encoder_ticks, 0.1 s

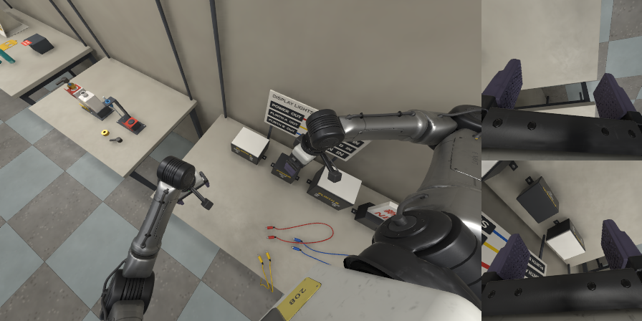R joints 11 80 -23 144 74 -91 57, 288 -345 1181, 0 0 -100, 0 100 0, 94. L joints 39 7 -53 100 39 -115 63, 450 -4 1094, 0 0 -100, 0 100 0, 94. Torso joints 571. Base. Camera 210 -37 1699, 35 -26 -90, -60 -80 0
2172,2954,1782,3684,2891,1012,2693,94,2494,2133,1443,3183,2488,737,2762,94,571,0,0,2048

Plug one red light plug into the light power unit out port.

2172,2954,1781,3685,2891,1011,2693,94,2493,2133,1443,3184,2489,737,2762,94,571,52,20,2020
